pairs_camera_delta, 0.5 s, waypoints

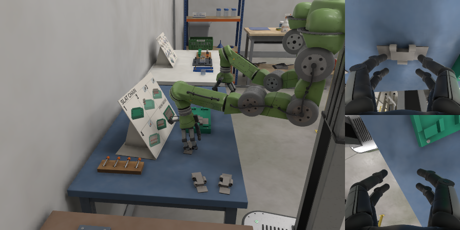R 302 -111 1583, 2 90 43, -88 -19 44, 63, tips 18 -40 147, 18 40 146, -18 40 146, -18 -40 146. L 97 127 1229, 27 90 34, 27 -41 87, 65, tips 18 40 147, 18 -41 146, -18 -40 147, -18 40 146. Base. Camera 672, -2 -90 -43

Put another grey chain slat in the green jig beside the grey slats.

R: position x=+0 y=+0 z=+0 grip=+1 index index_x=+0 index_y=+0 index_z=+0 middle middle_x=+0 middle_y=+0 middle_z=+0 ring ring_x=+0 ring_y=+0 ring_z=+0 | L: position x=+0 y=+6 z=+3 rotation rx=+0.1 ry=-0.1 rz=+0.2 grip=-2 thumb thumb_x=+0 thumb_y=-2 thumb_z=+0 index index_x=+0 index_y=+2 index_z=+1 middle middle_x=+0 middle_y=+1 middle_z=+0 ring ring_x=+0 ring_y=-1 ring_z=+0
